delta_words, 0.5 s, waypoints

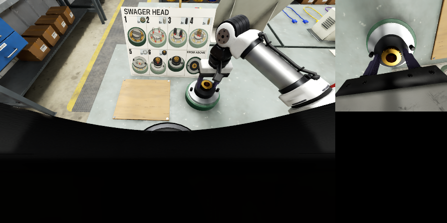R 178 400 339, 0 100 0, -100 0 -1, 63. Base. Head 0 63. Camera 486, 0 89 45, 100 0 0

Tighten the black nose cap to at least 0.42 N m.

R left 1 ccw 60 B500500500
